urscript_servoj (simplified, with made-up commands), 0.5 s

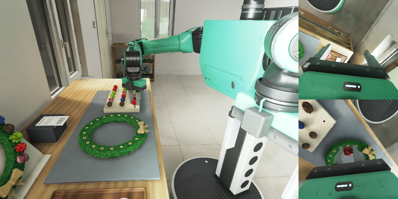R joints 76 46 -82 120 80 -93 35, 479 -175 118, -1 0 -100, -62 79 0, 28. L joints 85 82 -71 127 -82 102 -135, 417 401 253, 0 0 -100, 0 100 0, 110. Torso joints 605. Base. Camera 677 544 485, -32 -84 -43, -94 35 1
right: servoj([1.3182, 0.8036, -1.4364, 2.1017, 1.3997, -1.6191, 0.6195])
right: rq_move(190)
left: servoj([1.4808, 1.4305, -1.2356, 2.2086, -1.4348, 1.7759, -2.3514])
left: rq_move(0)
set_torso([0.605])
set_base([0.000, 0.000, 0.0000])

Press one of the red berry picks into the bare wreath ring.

right: servoj([1.3338, 0.5016, -1.4532, 1.9182, 1.3731, -1.6420, 0.7342])
right: rq_move(255)
left: servoj([1.4770, 1.4332, -1.2382, 2.2112, -1.4382, 1.7699, -2.3523])
set_torso([0.607])
